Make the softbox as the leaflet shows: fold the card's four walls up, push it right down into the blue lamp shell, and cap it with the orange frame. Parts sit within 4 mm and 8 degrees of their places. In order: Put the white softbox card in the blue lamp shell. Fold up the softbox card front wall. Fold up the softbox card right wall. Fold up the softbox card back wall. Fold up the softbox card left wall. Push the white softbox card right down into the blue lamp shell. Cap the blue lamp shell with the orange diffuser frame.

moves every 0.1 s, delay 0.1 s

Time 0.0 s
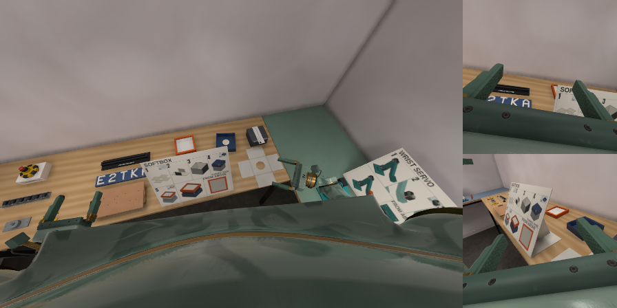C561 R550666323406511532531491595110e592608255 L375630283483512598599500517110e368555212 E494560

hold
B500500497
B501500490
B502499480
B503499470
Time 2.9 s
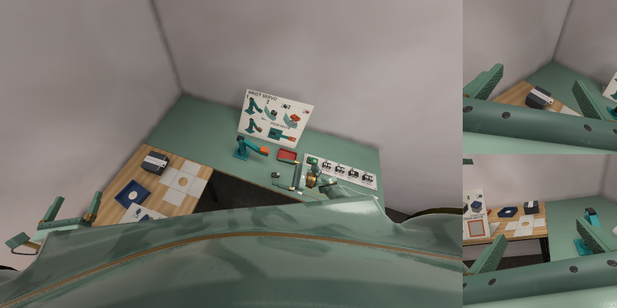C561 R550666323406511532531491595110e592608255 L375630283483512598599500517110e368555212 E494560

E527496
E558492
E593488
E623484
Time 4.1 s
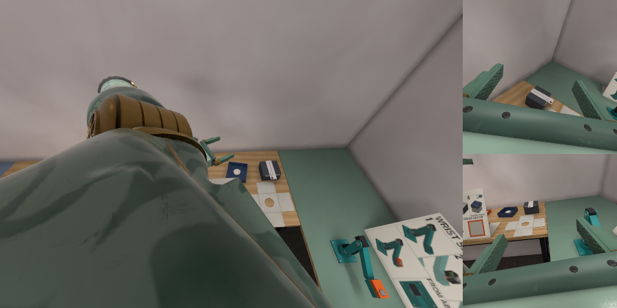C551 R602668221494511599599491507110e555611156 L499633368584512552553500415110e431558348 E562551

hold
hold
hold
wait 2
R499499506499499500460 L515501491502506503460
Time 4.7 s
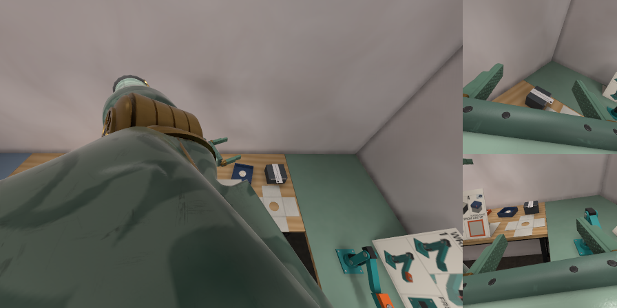C551 R602668219496511599599491505109e554611155 L502633368586512550550501414110e433558349 E563551

R497498513497499500460 L530504481505512507460
R496498520496498500460 L543506471509517510460
R495497523496497500460 L550506464511521511460
R494497525495497500460 L552507461513524512466
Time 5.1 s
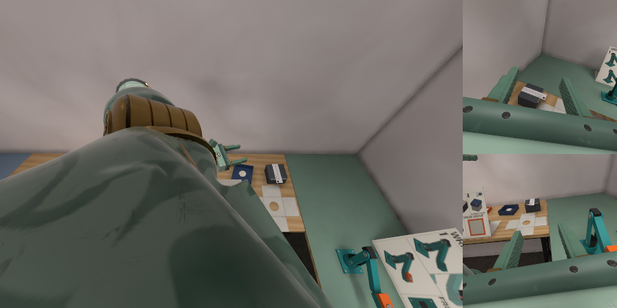C551 R600668226493516598599491508029e552612156 L518635358593519533530515406036e434562349 E563551

R494497525495497500471 L549508460514525512500
R494497526495497501500 L545509460516526511500
R495497526495497500500 L541509461517526511500
R495496525495497500500 L537511464518526511500
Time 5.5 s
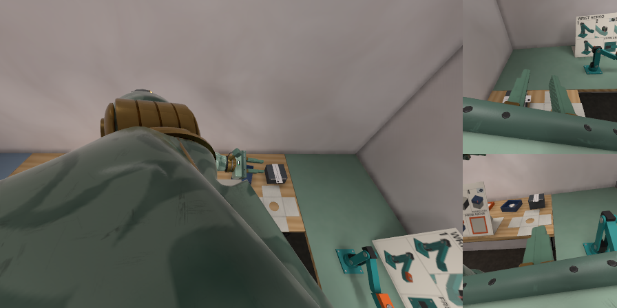C551 R598667237489523597599492513000e550613158 L538639342595530505492538408031e438569348 E563551

R495496525495497500500 L534513465519526511500
R495497525495497500500 L531515468520527510500
R494497525495497500500 L528516471520527510500
R494497526495497500500e501503511 L524518475521526511500
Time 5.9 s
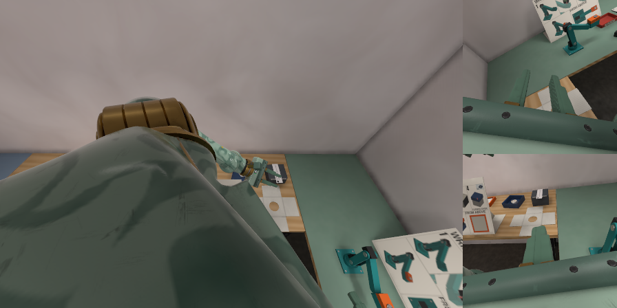C551 R595665248484530594598494518000e551613161 L552645329587546481455557432031e447577349 E563551

R495497526495497500500e502503512 L521519479522526511500
R494497525495497501500e504501512 L518520485522526511500
R495496525495497501500 L516520491522526511500
R495497525495497500500 L513520495522526512500
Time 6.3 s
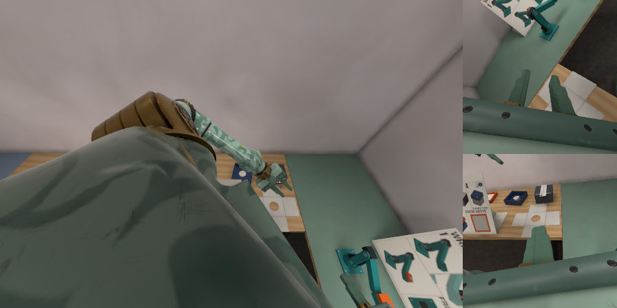C551 R593664258480537591597496523000e553614166 L560654322568566470427563473031e465577354 E563551

R495496525495497500500 L511520500522526513500e543498504
R494496525495497500500 L509519506522525514500e542498502
R494496525495497500500 L508517510522525514500
R494497525495497500500 L506515515522525515500
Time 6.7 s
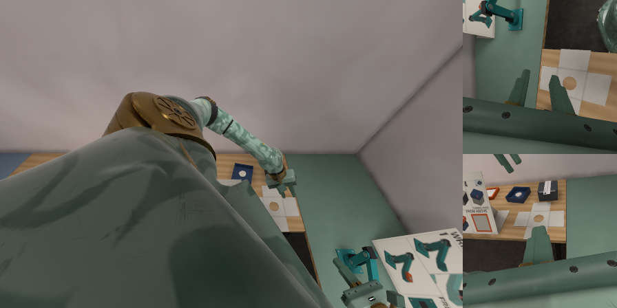C551 R590662269476543587596497527000e556614172 L564662324543586473415548521031e482576355 E563551

R494497525495497500500 L505512519521524516500
R495496524495497500500 L503509523521523518500
R495496524495498500500 L503505525519522519500
R496497520 L502502523516518516500
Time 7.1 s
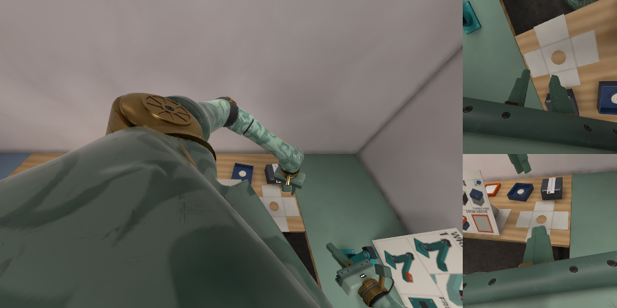C551 R588661280473549583595499531000e560613179 L565666333512599491421516559031e498575353 E563551

R496498514 L501499517511513512500
R498498507 L499499509506507507500
R498498502500499500500
R499499500
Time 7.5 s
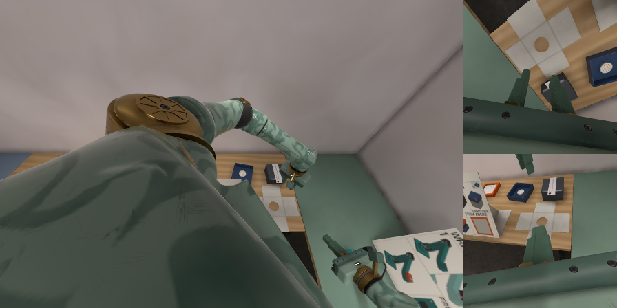C551 R587660284472550582595500532000e561613182 L566666338500600500428500569031e505574351 E563551

R500500500500500500500
R500500500
hold
R500501499 L500501499
R500505499e503503498 L500504499e500507499
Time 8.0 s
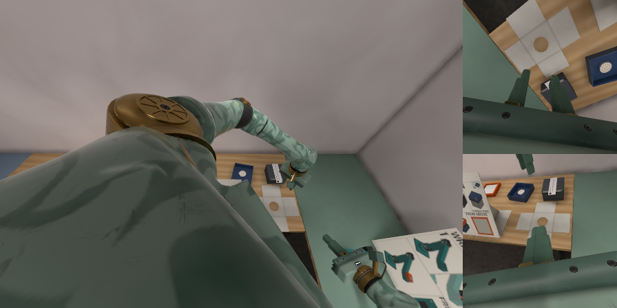C551 R587661283472550582595500532000e561613182 L566667338500600500428500569031e505574350 E563551

R500510500e508507496 L500510500e498515499
R500516500e510513494 L499516500e496522499
R500520500e510516495 L499521500e497527498
R499525500e509518497 L500525500e498529497
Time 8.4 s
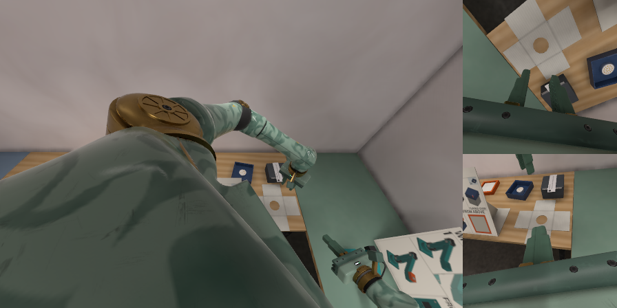C551 R587661284472550582595500532000e564611181 L565667338500600500428500569031e503577350 E563551

R500526499e508518498 L500527500e499529496
R500524499e506519498 L500524500e499527498
R500521500e505519498 L500521499e498525499
R500521500e505519498 L499520500e498524499
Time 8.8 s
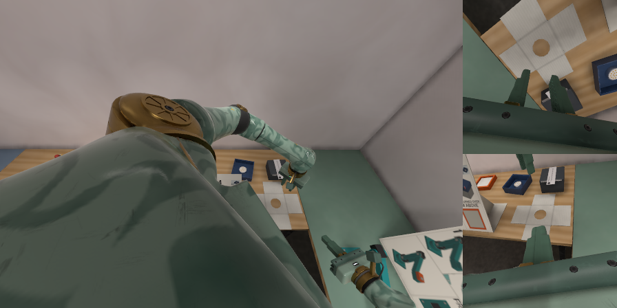C551 R587663283472550582595500532000e566609180 L565669338500600500428500569031e503578348 E563551

R500519500e504519498 L500519500e499523500
R499520499e504520498 L500521500e499524499
R499520500e504520498 L500520500e499524500
R500521500e504520498 L499521500e499524500
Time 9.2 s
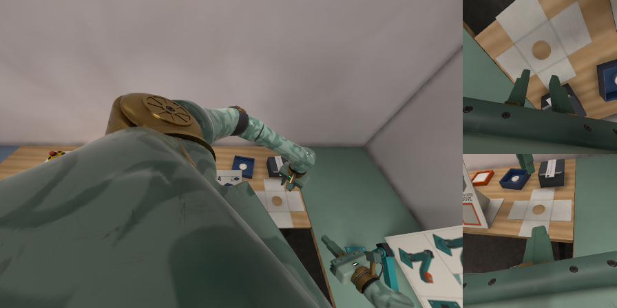C551 R586663283472550582595500532000e568610179 L565668338500600500428500569031e502580348 E563551

R500521500e504520498 L499521500e499524500
R500522499e504520498 L500522499e499525499
R500521500e504520498 L500521499e499525499
R500520500e505520498 L500520499e499524500
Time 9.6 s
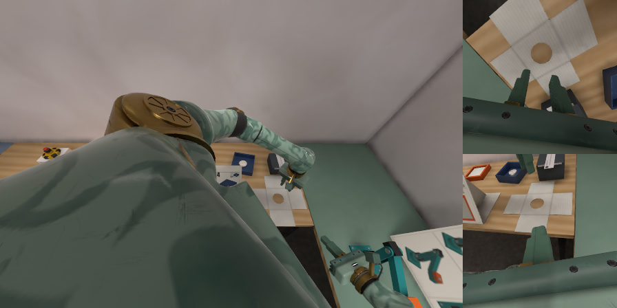C551 R586663283472550582595500532000e569609178 L564669337500600500428500569031e500581348 E563551

R500520500e505520498 L499521500e499524500
R499521500e504520498 L500520500e499524500
R500521499e505520498 L500520500e499524500
R500520499e506519498 L500520500e499525500
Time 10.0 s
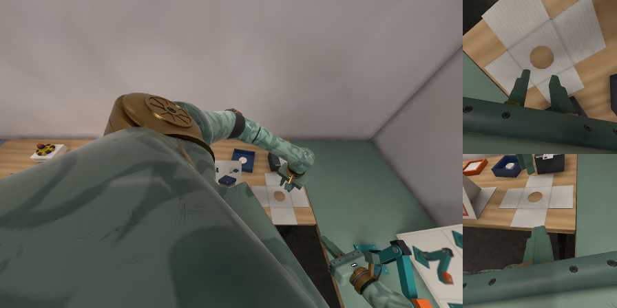C551 R585663282472550582595500532000e570607177 L563668337500600500428500569031e499581347 E563551

R500518500e507518497 L500519500e498524500
R499514500e508517495 L499515500e497522502
R499509500e507511496 L500508500e498516502
Re504504498 Le498508500
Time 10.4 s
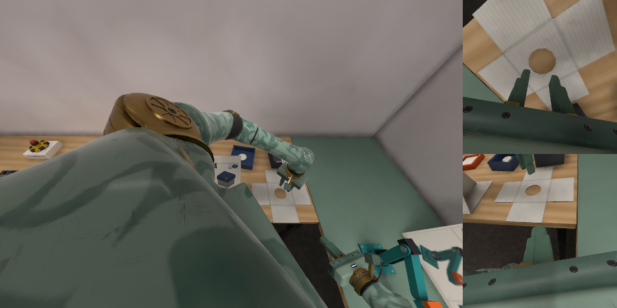C551 R584661282472550582595500532000e572607174 L562666336500600500428500569031e497583347 E563551

hold
R500500499
L499501500
hold
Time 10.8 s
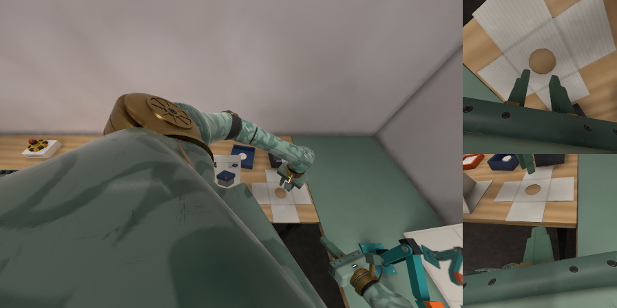C551 R584661282472550582595500532000e573607175 L563666336500600500428500569031e497584347 E563551

L499503500
L498510501
L498519501
L498527501
